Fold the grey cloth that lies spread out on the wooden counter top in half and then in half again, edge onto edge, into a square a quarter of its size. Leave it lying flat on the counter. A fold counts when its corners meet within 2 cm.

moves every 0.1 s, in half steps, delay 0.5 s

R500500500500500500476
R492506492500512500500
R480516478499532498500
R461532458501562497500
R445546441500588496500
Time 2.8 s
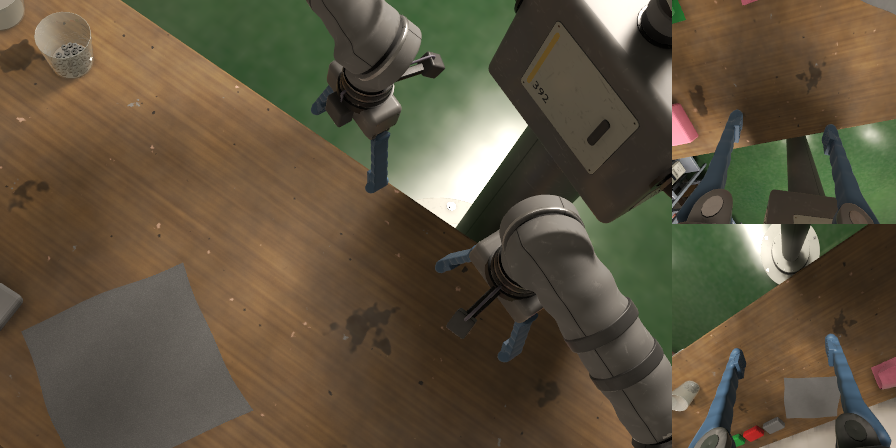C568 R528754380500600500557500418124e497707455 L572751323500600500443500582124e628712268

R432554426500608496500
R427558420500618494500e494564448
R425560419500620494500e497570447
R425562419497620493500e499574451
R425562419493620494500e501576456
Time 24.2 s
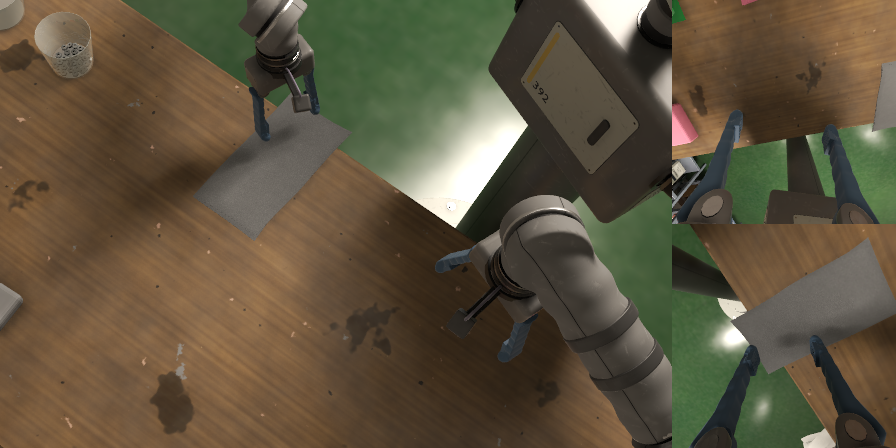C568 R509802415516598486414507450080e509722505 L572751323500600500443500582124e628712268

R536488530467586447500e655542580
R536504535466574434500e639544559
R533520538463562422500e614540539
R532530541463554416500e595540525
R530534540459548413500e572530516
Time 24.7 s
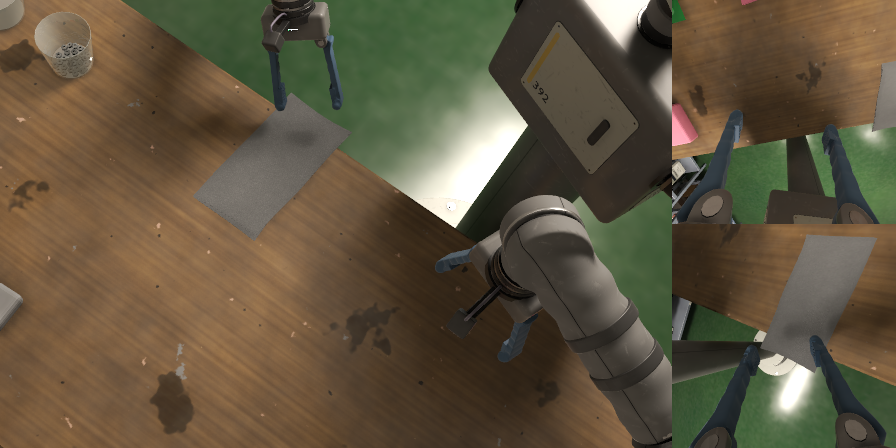C568 R517797420523585453404528505080e533730531 L572751323500600500443500582124e628712268

R528536536459546411500e541512509
R517540521463540422500e500498500
R504540498471532441500e461494490
R493536479479522459500e413480478
R488536466482516468500e370462459
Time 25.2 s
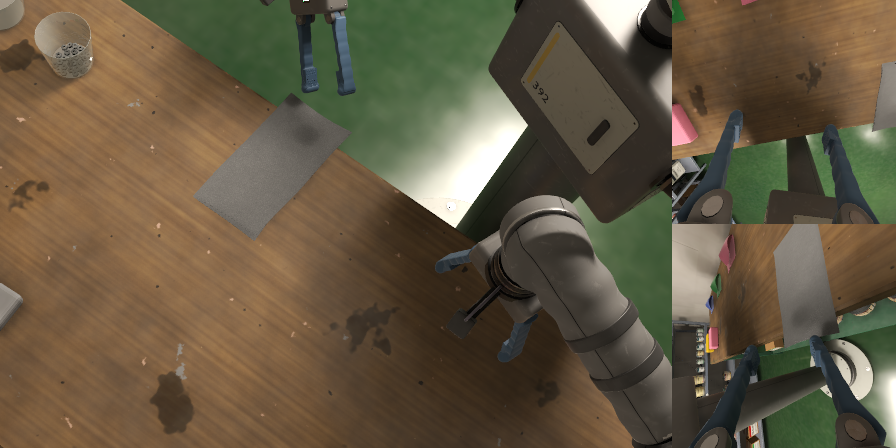C568 R525798428520557421448575540080e561739543 L572751323500600500443500582124e628712268

R484534457487514475500e357460447
R481524443494512485500e377474445
R482512436e411490453
R486502441500506500500e440496465
R490498456
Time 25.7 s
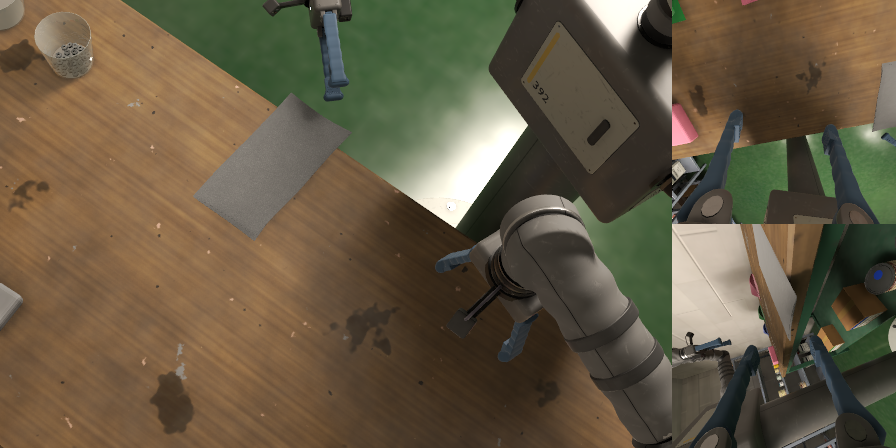C568 R528806431518524405503597525080e561740543 L572751323500600500443500582124e628712268

R494498476
hold
hold
R500500500
hold
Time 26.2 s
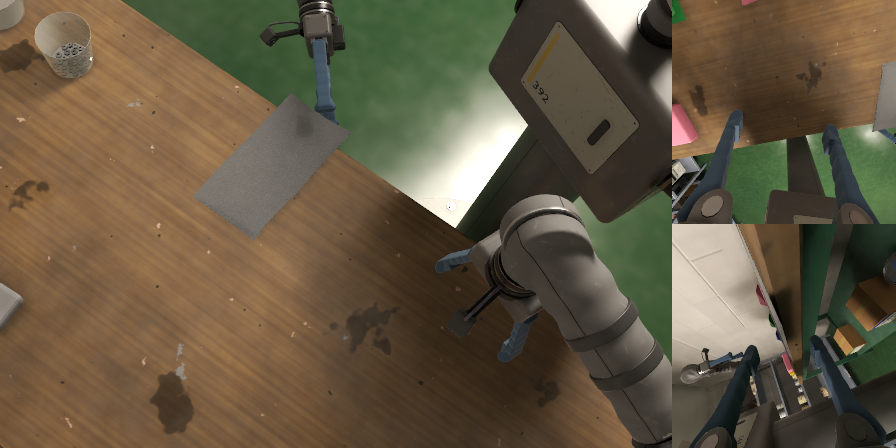C568 R525810420514517402515597519080e537735533 L572751323500600500443500582124e628712268

R500500500500502500460
R500500500500502500460
R500500500500500500460
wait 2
R500500500500500500460
R500500500500500500460
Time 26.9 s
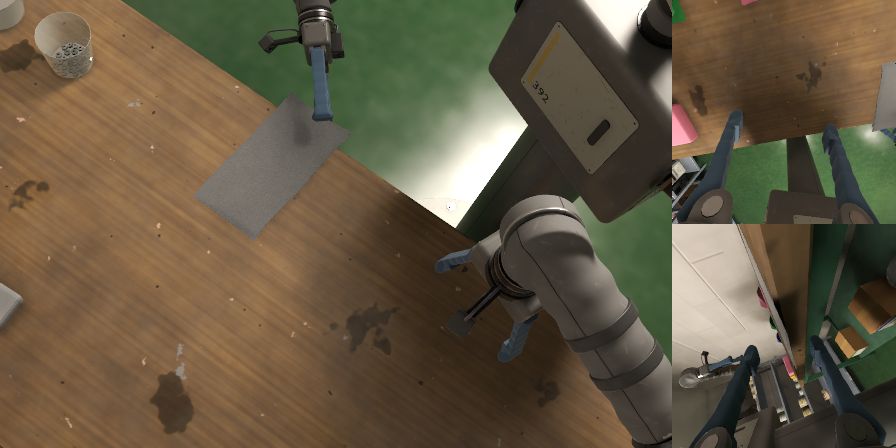C568 R524810417513517402515597519080e534735531 L572751323500600500443500582124e628712268

hold
hold
hold
hold
hold
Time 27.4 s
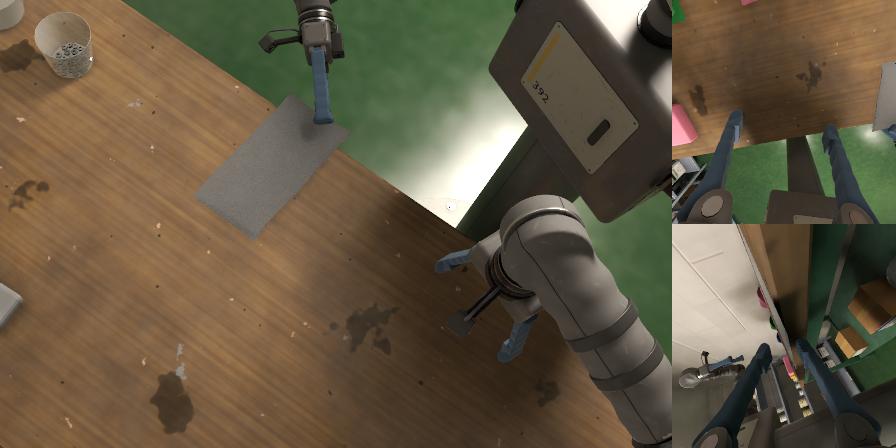C568 R524810417512517402515597519040e534735531 L572751323500600500443500582124e628712268

R500502500502500499500
R498496496510500492500
R494488492520500485500
R492478486531500476500e530482520
R487474484539500473500e521476515
R486470482543500469500e509472505
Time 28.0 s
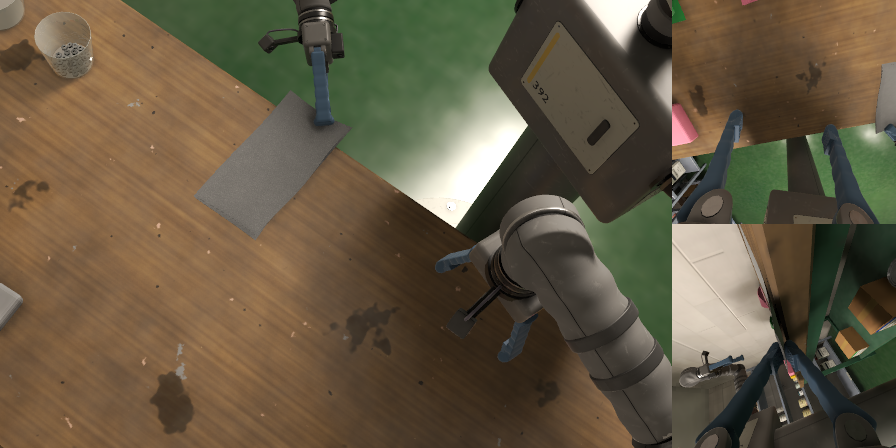C568 R524810417512517402515597519003e534735531 L572751323500600500443500582124e628712268

R484468483543500469500e497476499
R484466483543500467500e485480491
R483466481544500466500e474490485
R482462477550500464500
R477456471555502460500
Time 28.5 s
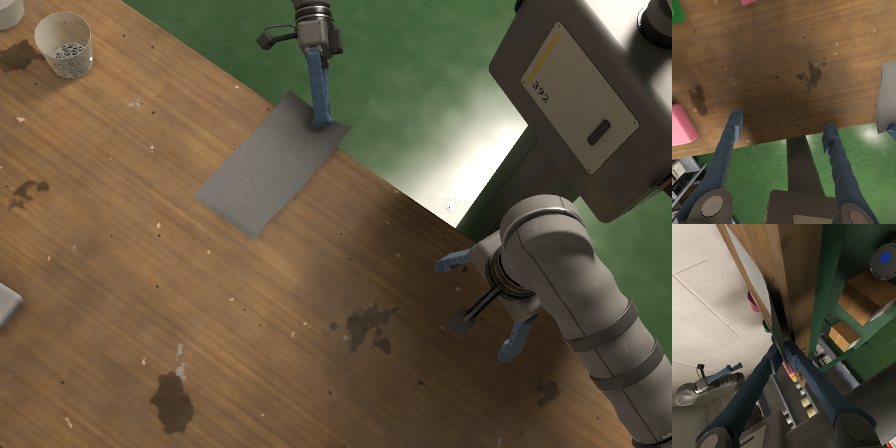C568 R523807415515530406525591533003e538732534 L572751323500600500443500582124e628712268

R472450468560502457500
R469448467562502457500
R468450464563502454500
R469454461563502454500
R469458457562500452500
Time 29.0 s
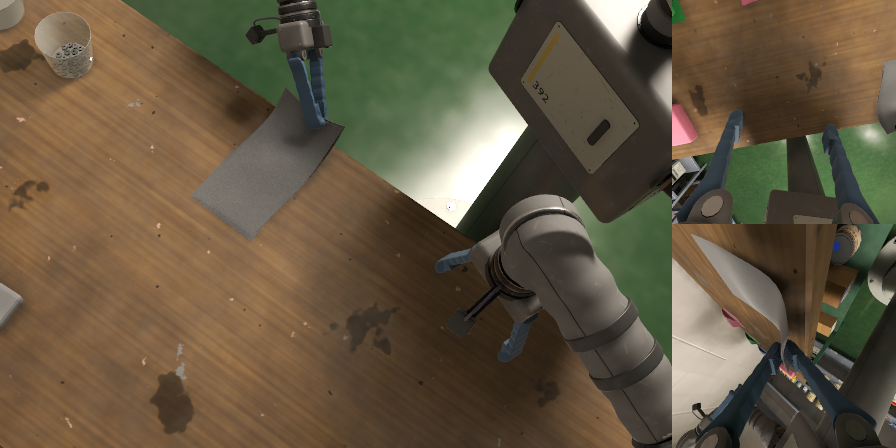C568 R521800411526553419543568559003e535729532 L572751323500600500443500582124e628712268

R468464455561500455500
R463478448561500455500
R459492443561500455500
R462504446555500460500
R468508455543498469500
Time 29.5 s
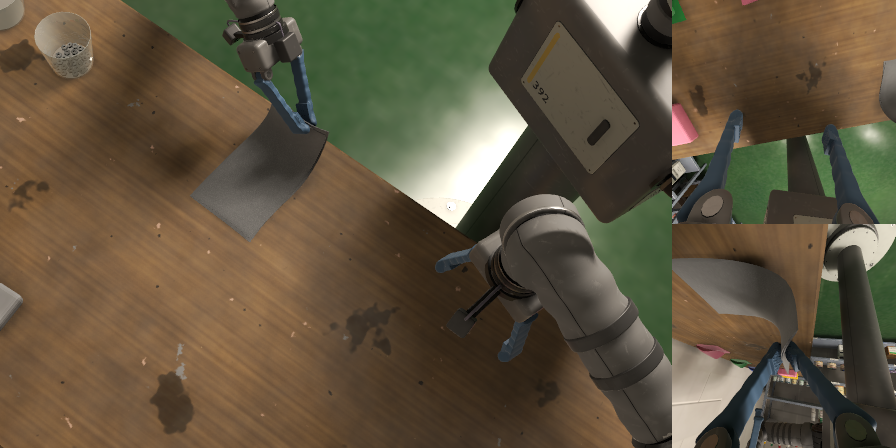C568 R514790404545572447558521579003e517736515 L572751323500600500443500582124e628712268

R481508471526500480500
hold
hold
hold
hold
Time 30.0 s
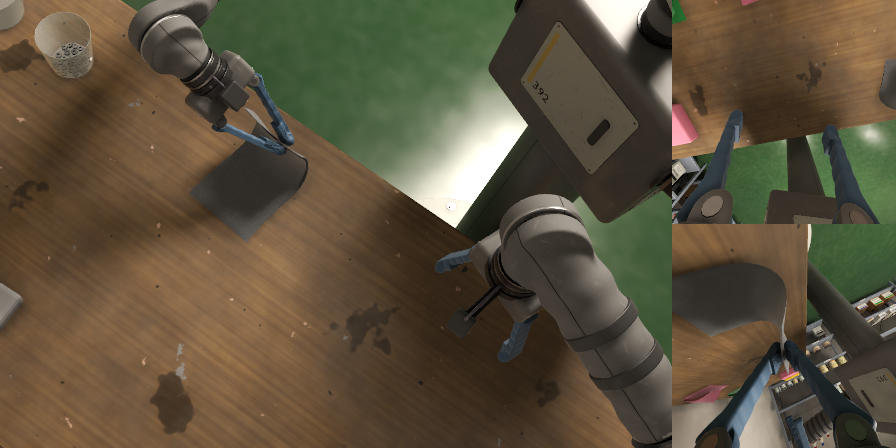C568 R506785393569569479556467576003e499738481 L572751323500600500443500582124e628712268

hold
hold
hold
hold
hold
R488510488504506498500
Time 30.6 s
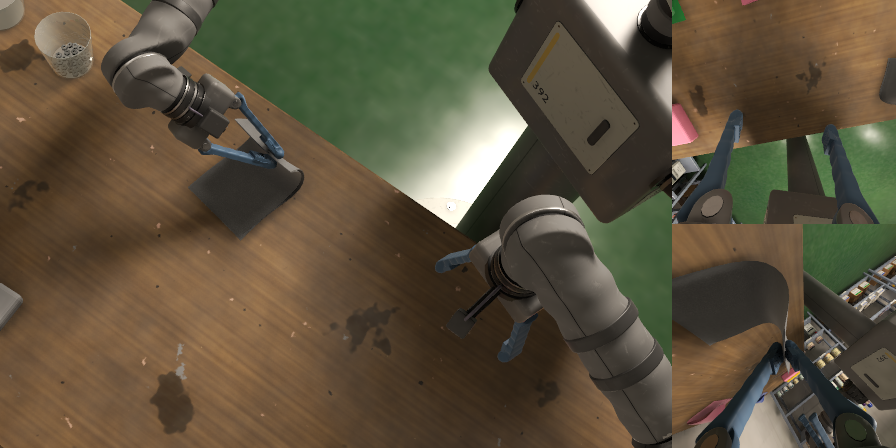C568 R504786389575565487553454571003e496737470 L572751323500600500443500582124e628712268

R475524476505512496500
R463538463506516493500
R460544460506518493500
R465542463507514495500
R472536470506510498500
R484524483504504498500
R492512492
hold
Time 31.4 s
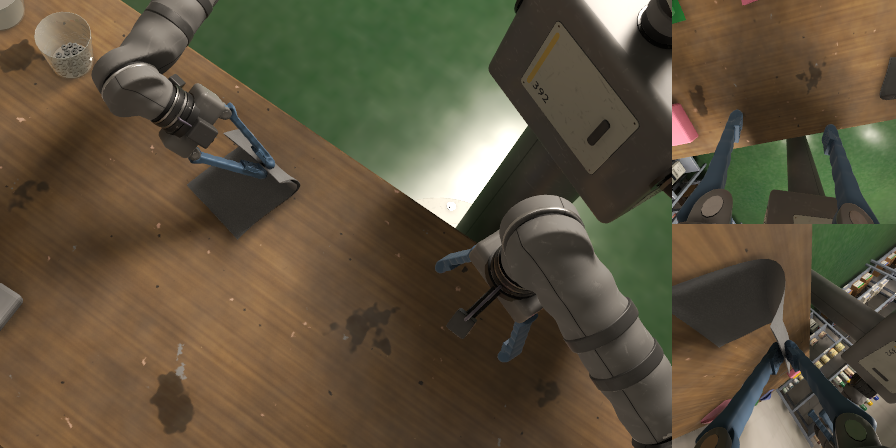C568 R500790385576563484556450567003e496739466 L572751323500600500443500582124e628712268

hold
hold
R491514495502502499500
R485526489
R484532487503502497500
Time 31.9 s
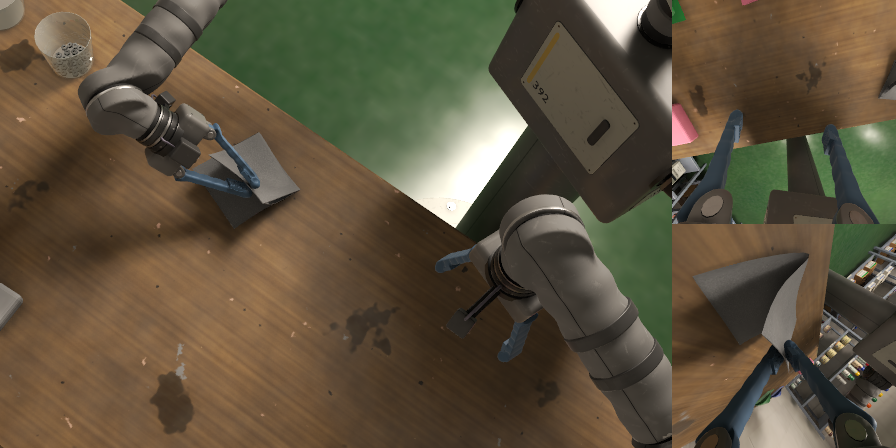C568 R495796380576562482558447562003e496742458 L572751323500600500443500582124e628712268

R486528488
R491518493502502499500
hold
hold
hold
hold
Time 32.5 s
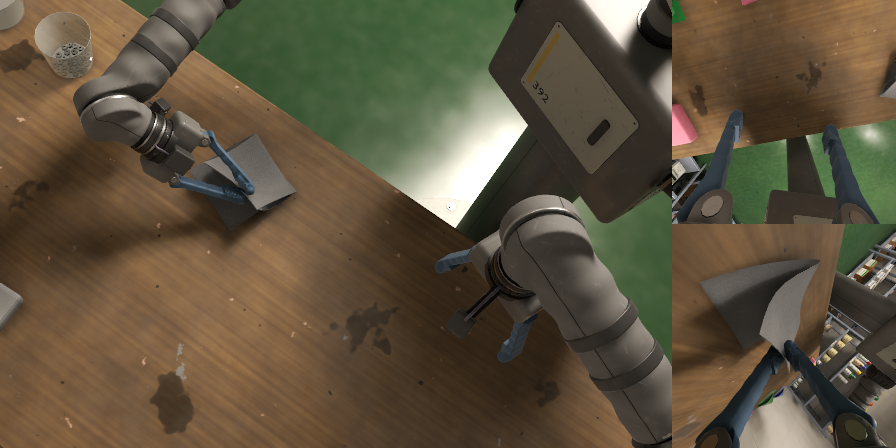C568 R493800379577561482558446561003e496743454 L572751323500600500443500582124e628712268

hold
hold
hold
hold
hold
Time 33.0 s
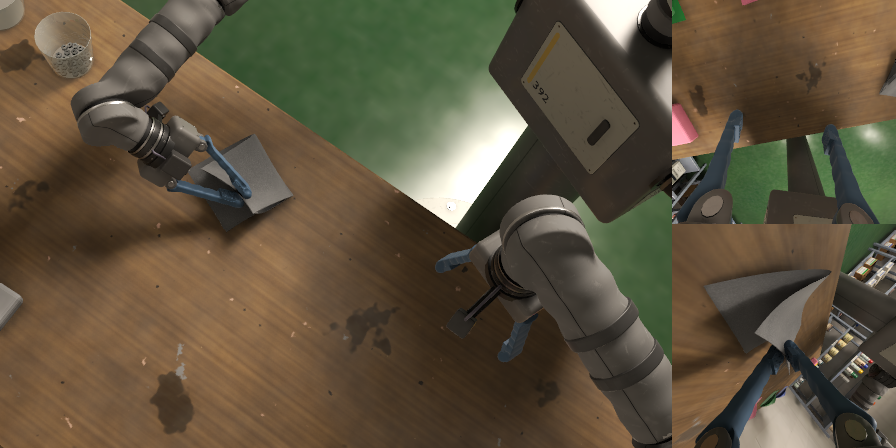C568 R493801378577561482558445560003e496744452 L572751323500600500443500582124e628712268

hold
hold
R500502500500500500540
R500502500500500500540
R500502500500500500540
R500500500500500500540
R500498500500500500523
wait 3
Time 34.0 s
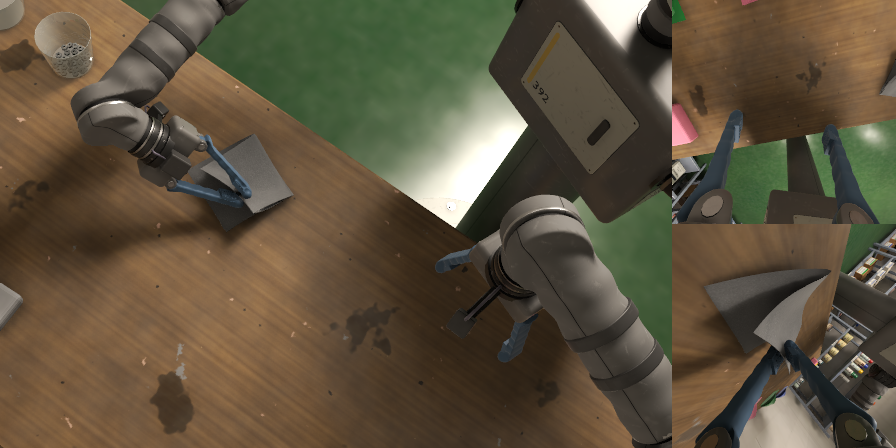C568 R492801378577561482558445560009e496744452 L572751323500600500443500582124e628712268

hold
R488500488497498508500
R467502468490496524525
R443500448485490541500
R425496434479482559500
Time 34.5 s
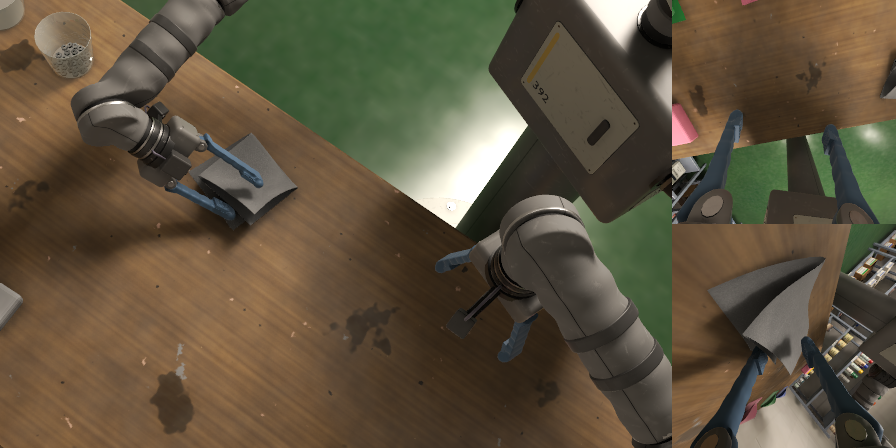C568 R492801378577561482558445560055e496744452 L572751323500600500443500582124e628712268

R430482451480466567500
R449466487484450570500
R471454523490438569500
R479446543492432568540
R493448546493426561540
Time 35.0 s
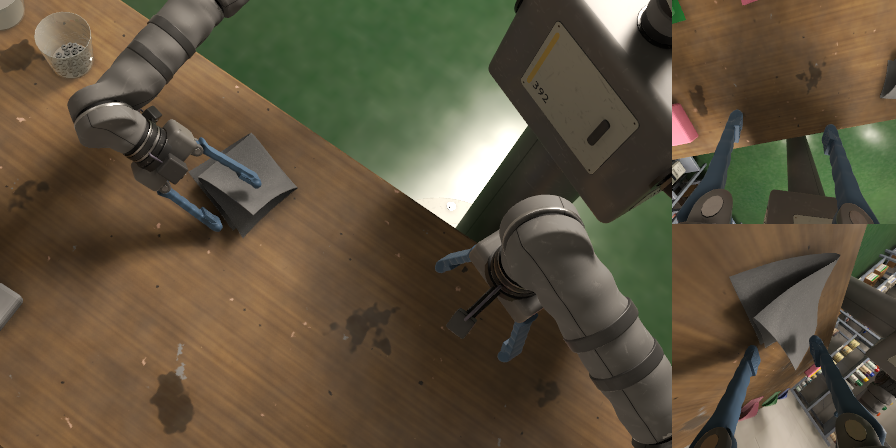C568 R488801374571568481562454564080e496742449 L572751323500600500443500582124e628712268

R513454547493418551540
R533464547496412536540
R548470547496408528537
R554472547498406522500
R558472545498404520500
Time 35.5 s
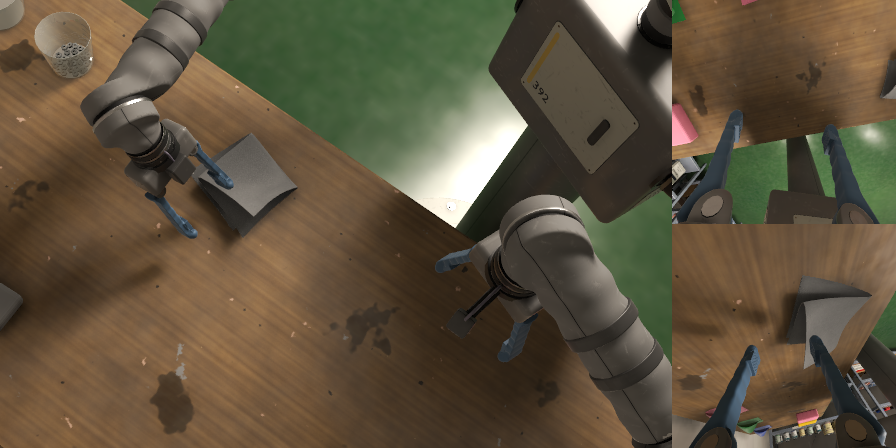C568 R478795372536593489548491587080e495730451 L572751323500600500443500582124e628712268

R555476542499412518500
R545480535497424514500
R532486526499448509500
R516492513500472504500
hold
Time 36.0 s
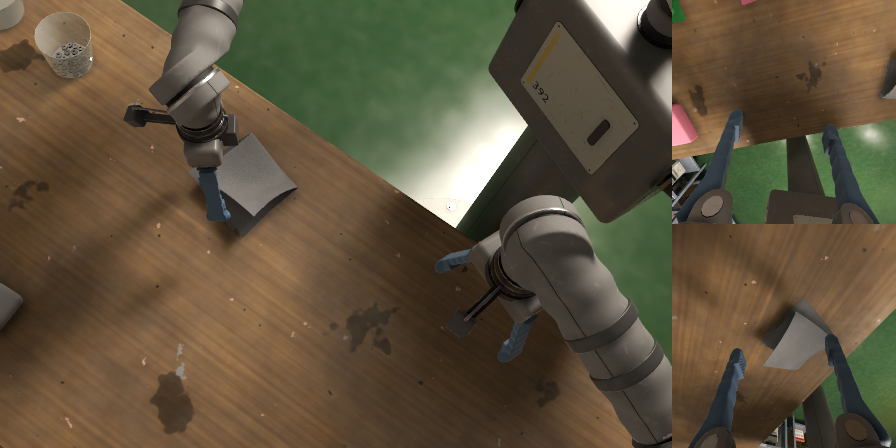C568 R483787380512599498494503600124e495719464 L572751323500600500443500582124e628712268

hold
R501502502500500500460
R508516508500498500460
R518536516500494500460
R529560529499492498500
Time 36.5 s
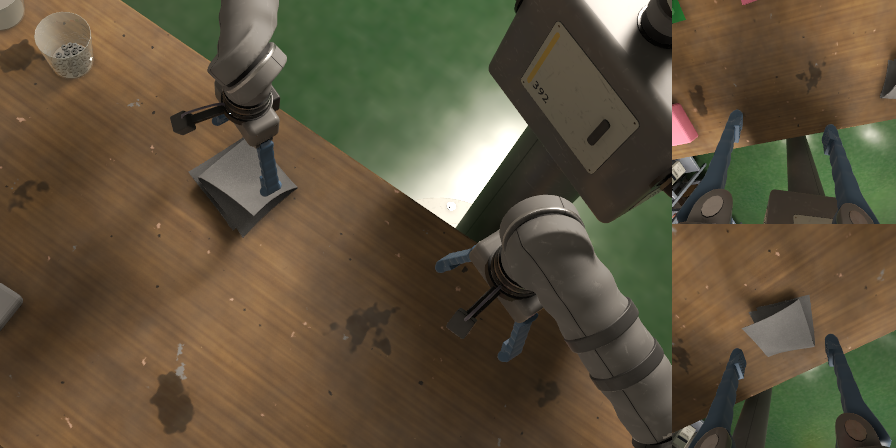C568 R492783388500600500442500581124e497714472 L572751323500600500443500582124e628712268

R536576535501490497460
R534584534500490500480
R527584528500492500500
R518574518e501530513
R508560510
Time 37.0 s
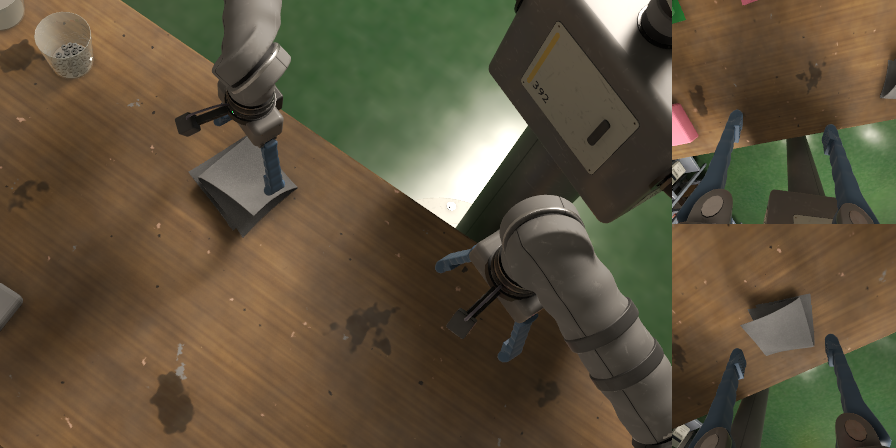C568 R494785389500600500439500579122e497715473 L572751323500600500443500582124e628712268

R503546503
R500534500
R500526500
R500520500
hold
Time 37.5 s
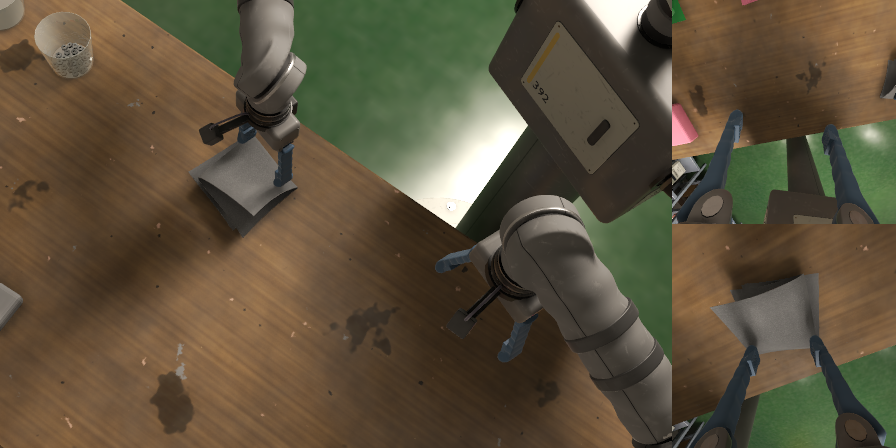C568 R499800395500600500434500575080e498723478 L572751323500600500443500582124e628712268

hold
R501510502
hold
hold
R501496502504498500500
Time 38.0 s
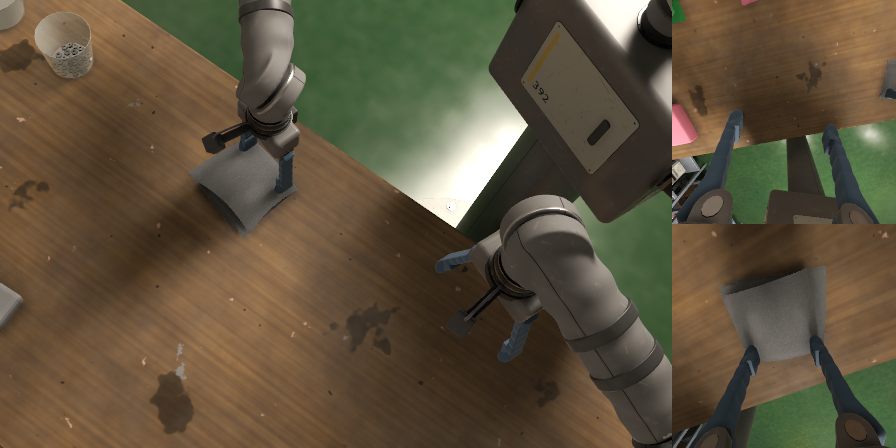C568 R500808396500600499434501575080e497726478 L572751323500600500443500582124e628712268

R501478502504498500540
R497450497506498500540
R490424491504500500540
R480404482503500501540
R476400478503500501526
R474410478
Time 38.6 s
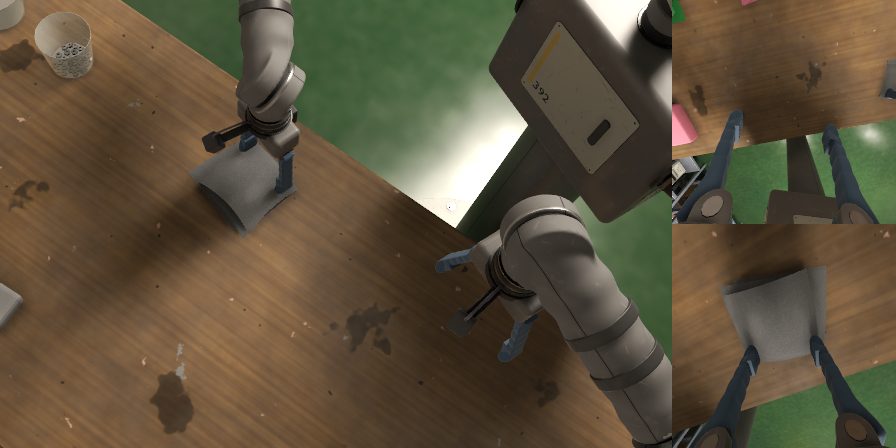C568 R500808396500600498434501575080e497726479 L572751323500600500443500582124e628712268

R479426481
R486454488500500500500
R493476494
hold
hold
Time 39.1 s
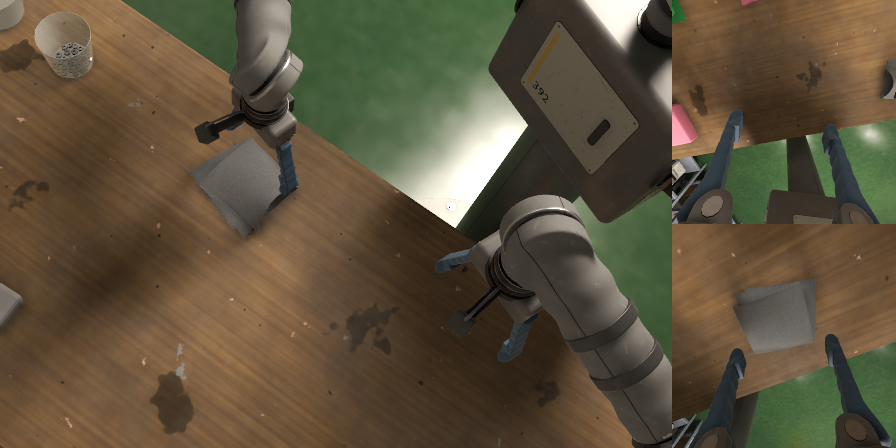C568 R497793394500600501433499575124e497719476 L572751323500600500443500582124e628712268

hold
hold
hold
hold
hold
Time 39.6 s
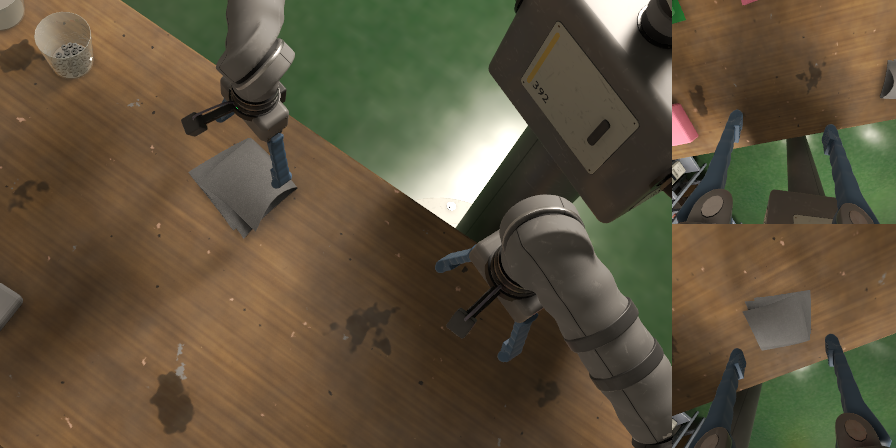C568 R495783391500600501433499575124e498713474 L572751323500600500443500582124e628712268

hold
R497508497500522500460
R493516494500546500460
R490524491500576500460
R487530490500596500500
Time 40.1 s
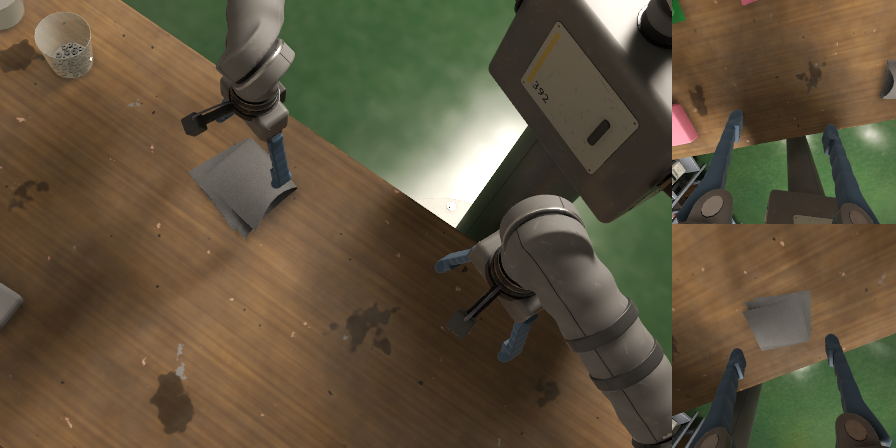C568 R495783391500600501433499575124e498713474 L572751323500600500443500582124e628712268

R485534491498608501460
R485536489499612503460
R485536489499612503460
R484534487501612502460e495530489
R485536489500612500460
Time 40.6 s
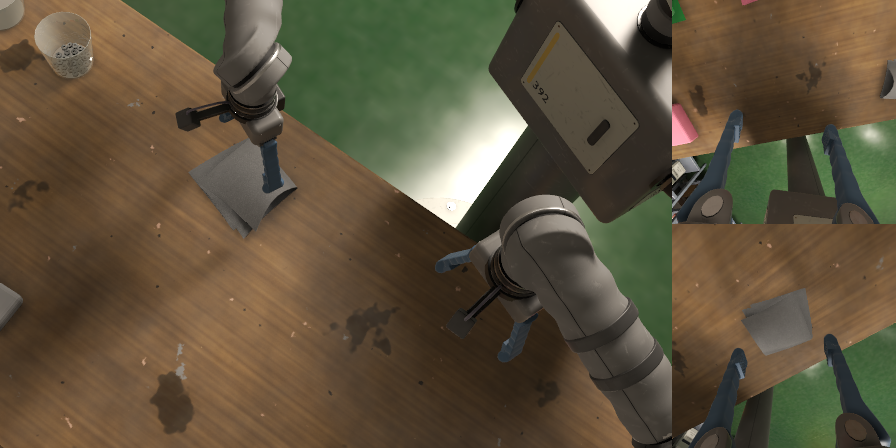C568 R494785391500600501445499584121e497715473 L572751323500600500443500582124e628712268

R485540489498608501483
R488552492498580501500
R493560494498548501500
R497560499500522500500
R500550500
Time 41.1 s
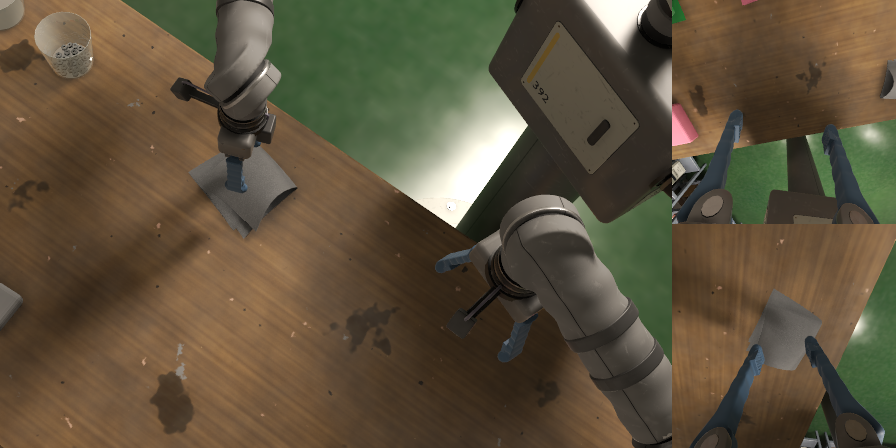C568 R491793388500600501528499596053e496723471 L572751323500600500443500582124e628712268

R500530500
R500514500
hold
hold
hold
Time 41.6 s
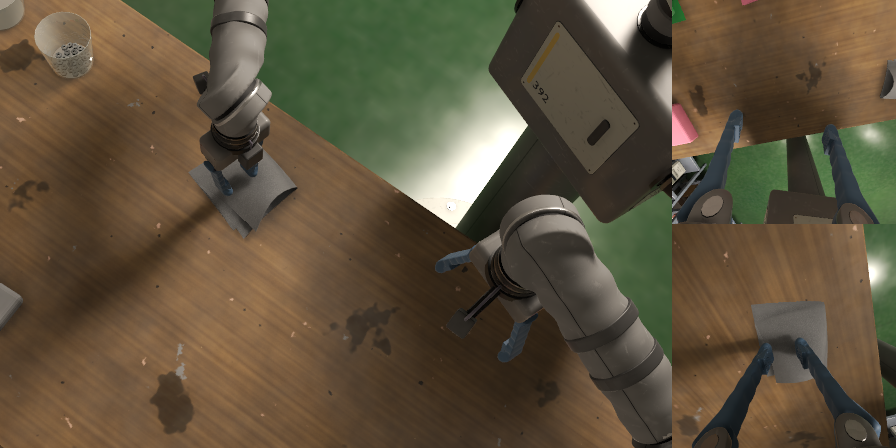C568 R488803387500600500573500568036e496731470 L572751323500600500443500582124e628712268

R500502500
R500506500
R500510500
R500514500
R500516500
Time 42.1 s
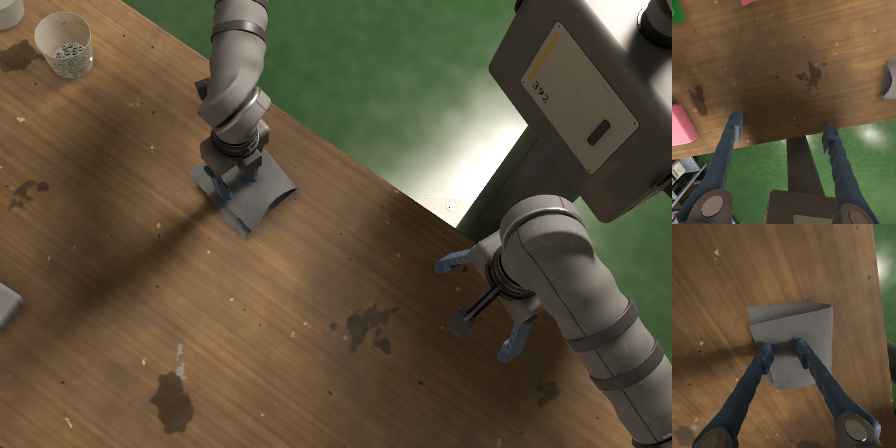C568 R488807387500600500574500567036e496733469 L572751323500600500443500582124e628712268

R500498500
hold
hold
hold
hold
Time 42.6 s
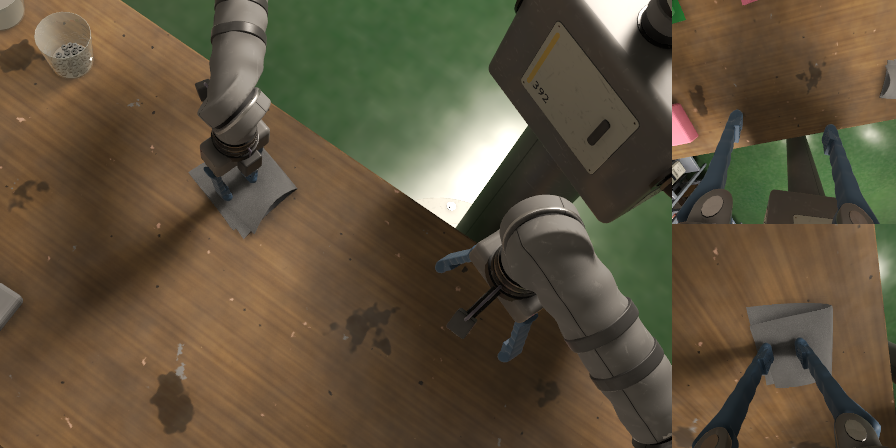C568 R488808387500600500574500567035e496734469 L572751323500600500443500582124e628712268

hold
hold
hold
hold
hold
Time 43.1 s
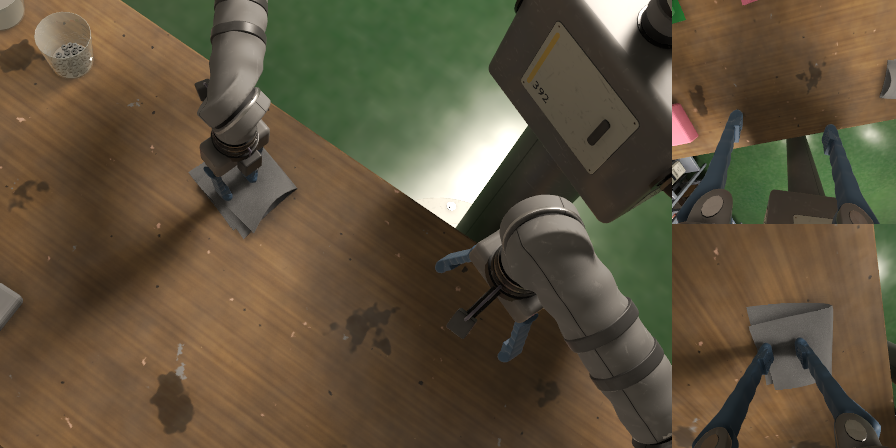C568 R488808386501600500574500568036e496734469 L572751323500600500443500582124e628712268

R511502511500498500500
R525504524501494502500
R545504544501492502500
R559504558500488500500
R568502569500488500500
R572502574500486500500
R571502570500488500500
R566502565500488500500
R555502555500490500500
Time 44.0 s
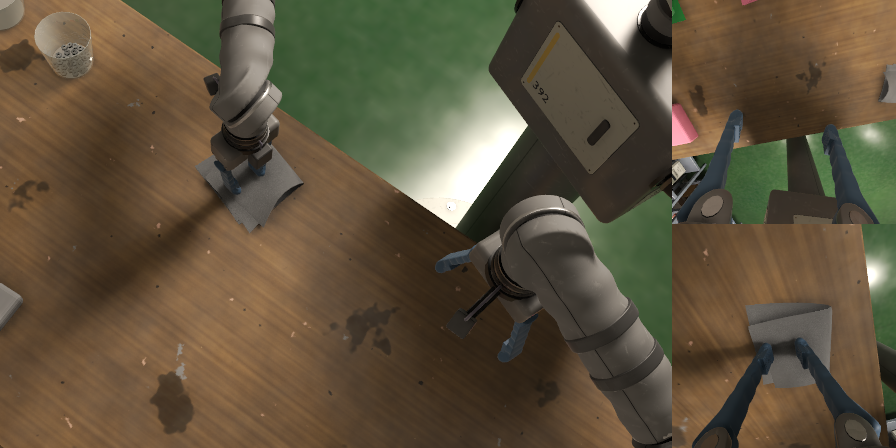C568 R493808391500600500572500570035e496734472 L572751323500600500443500582124e628712268

R542502543500492500500
R527502528
hold
hold
hold
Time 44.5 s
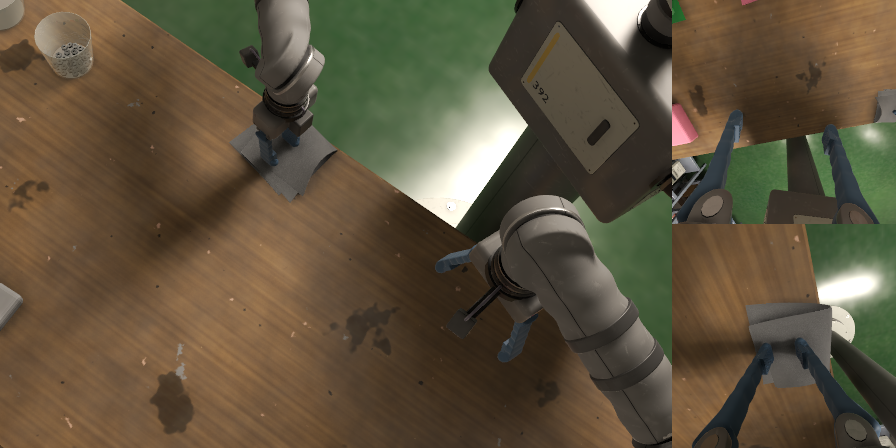C568 R506808404499600499566501575035e500734487 L572751323500600500443500582124e628712268

hold
hold
hold
hold
R503478501
R505454507495498498540
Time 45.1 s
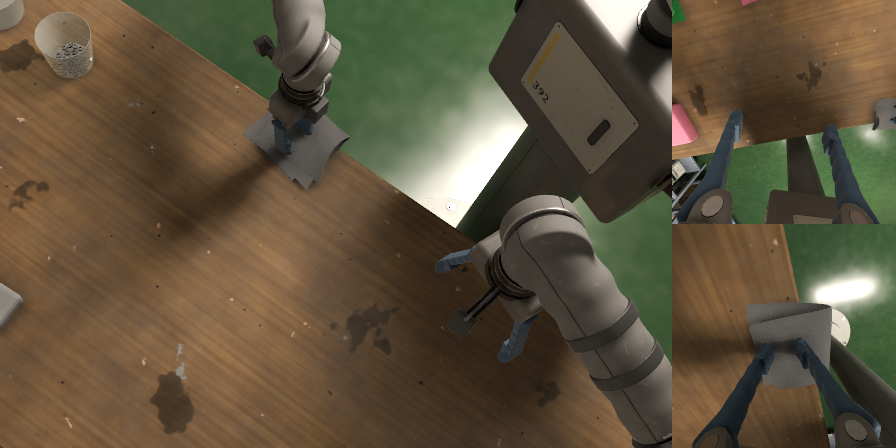C568 R511808409499600499563501578035e502734492 L572751323500600500443500582124e628712268

R513444516474490496540
R522452528449482493540
R528464536431476490540
R533470538422474489536
R533472538417472489500
R533472538416472490500
R528472536418476491500e648474594
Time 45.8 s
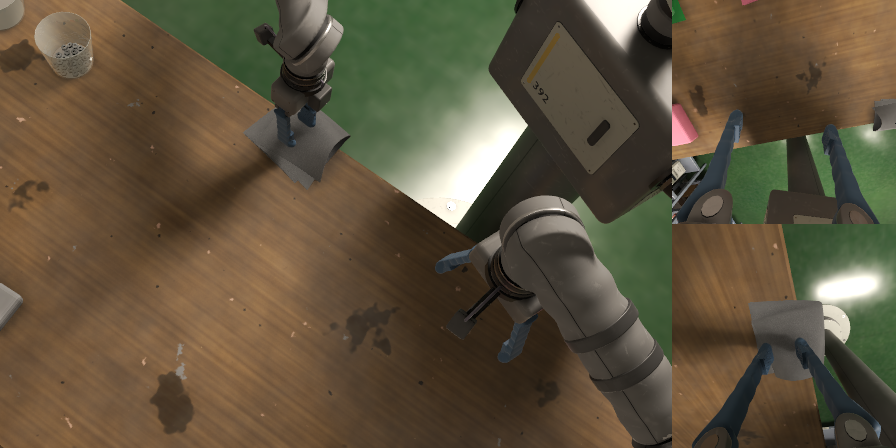C568 R512801411501600492561506579037e504732496 L572751323500600500443500582124e628712268

R524474536423478491500e618492565
R522486536426480499500e593512546
R522506538427482507500e573522530
R522534538430488520500e559534523
R520562537436496533500e547548515
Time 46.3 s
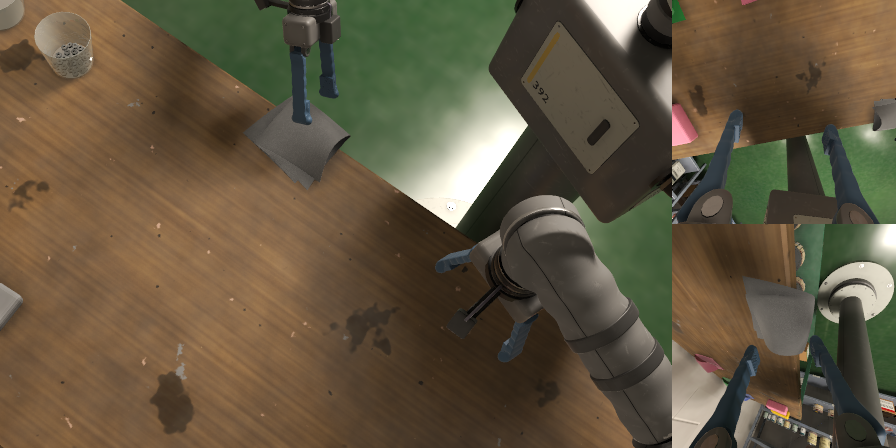C568 R520795419516580443546545576080e534729531 L572751323500600500443500582124e628712268

R517578530443502541500e529556507
R512574508455504538500e491544493
R506560489466506532500e433512474
R496544469477506523500e398486458
R487530453489506515500e396480454
